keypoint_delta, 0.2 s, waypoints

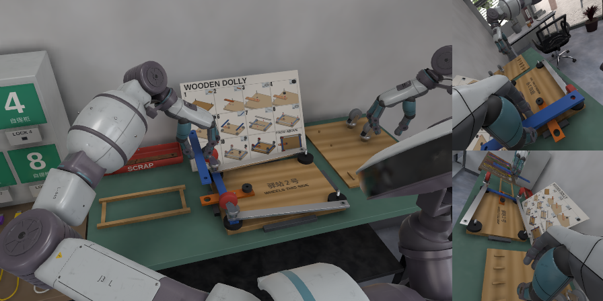R 493 608 978, 0 100 0, -96 0 27, 39, tips 21 28 153, 30 87 155, 6 87 154. L -91 584 838, -1 100 0, -97 -1 -23, 19, tips 22 -36 153, 30 -75 155, 6 -76 154. Base. Camera 771, -1 57 82, 100 3 0

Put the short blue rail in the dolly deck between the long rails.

R499499501505500497496501500t500500500i500501500m500499500 L564499508516499504487499497t504472491i500519493m500509496 B500500500
